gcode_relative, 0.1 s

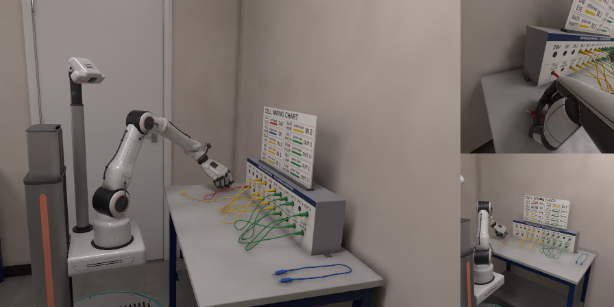R 674 291 12, 36 23 -91, 54 -84 0, 0, tips 25 52 154, 26 77 156, 9 62 91, -14 59 81, -31 59 73. Base. Camera 16 -1390 573, 37 91 -20, 93 -37 4

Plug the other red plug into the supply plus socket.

G91 G1 X0.5 Y-5.4 Z18.0 A0.2 B-0.7 C-2.5 S0.0
M100 (thumb) 0.0 -3.5 1.7
M100 (index) -0.3 3.0 2.2
M100 (middle) 0.0 1.1 -2.0
